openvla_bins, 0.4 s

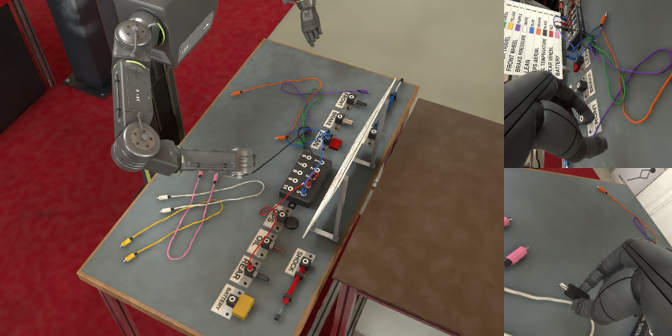R -34 17 1667, 2 62 78, 8 -78 62, 2, tips 12 29 104, 13 50 106, 6 37 56, -8 34 50, -18 34 45. L 213 -444 1934, 37 61 70, 10 -78 62, 12, tips 12 -22 105, 13 -57 105, 5 -37 62, -8 -34 55, -18 -33 50. Base. Camera 1381, -3 -63 -78

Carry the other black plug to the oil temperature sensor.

130 150 105 120 183 117 0 128 128 128 128 128 128 128 128 128 128 128 128 128 128 128 128 128 128 128 128 128 38 128 128 128 128 128 128 128 128 128 128 128 128 128 128 128 128 128 128
